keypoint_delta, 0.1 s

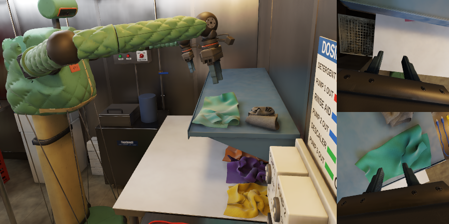R 171 258 1040, 18 98 -9, -45 0 -89, 47. L 132 372 1790, 23 97 -7, -28 0 -96, 46. Base. Camera 1646, -3 34 94, 100 8 0

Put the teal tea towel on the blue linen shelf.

R499503490500501488491501504 L500500500497500490503500510 B500500500
